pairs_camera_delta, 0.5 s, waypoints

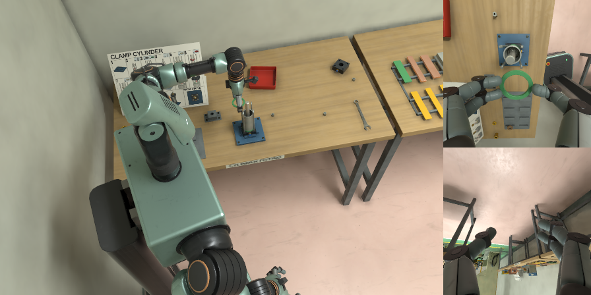R 225 462 1317, 51 19 84, -57 -66 49, 70, tips 0 -44 145, 12 43 147, -12 43 147. L 68 -181 1586, 10 55 83, 10 82 -56, 44, tips 0 31 130, 12 -30 131, -12 -30 131. Base. Camera 2317, -9 -54 -84

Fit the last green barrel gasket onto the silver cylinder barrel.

R: position x=+1 y=+0 z=+0 rotation rx=+0.0 ry=+0.0 rz=+0.0 grip=-1 thumb thumb_x=+0 thumb_y=+1 thumb_z=+0 index index_x=+0 index_y=+0 index_z=+0 middle middle_x=+0 middle_y=+0 middle_z=+0 | L: position x=+36 y=-5 z=+24 rotation rx=+0.2 ry=-1.4 rz=-2.0 grip=-15 thumb thumb_x=+0 thumb_y=-5 thumb_z=-2 index index_x=+0 index_y=+3 index_z=+0 middle middle_x=+0 middle_y=+3 middle_z=-1 | base forward=+0 left=+0 turn_left=+0.0
